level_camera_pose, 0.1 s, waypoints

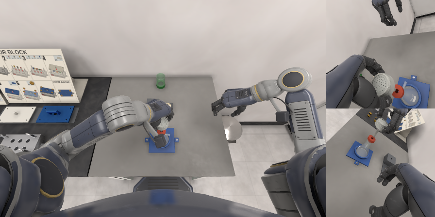R 253 501 266, 0 100 0, -98 0 17, 54, tips 15 12 124, 24 81 126, 6 81 125, -10 40 66, -22 39 59. L -6 486 215, 1 100 0, -71 0 -71, 47, tips 15 -15 124, 24 -77 125, 6 -77 125, -10 -42 56, -22 -42 51. Base. Head 0 60. Camera 704, 0 87 50, 100 0 0
R563625316500600500402500517054t500500500i500500500m500500500r500500500l500500500 L499621304501600500429500429047t500500500i500500500m500500500r500500500l500500500 B500500500 E500500

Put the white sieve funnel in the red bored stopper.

R563625316500600500402500517055i500501500r500501499l500500499 L498626304500600500430500429033t502482497i499509499m500510498r500501501l501501501 B501500500 E500499
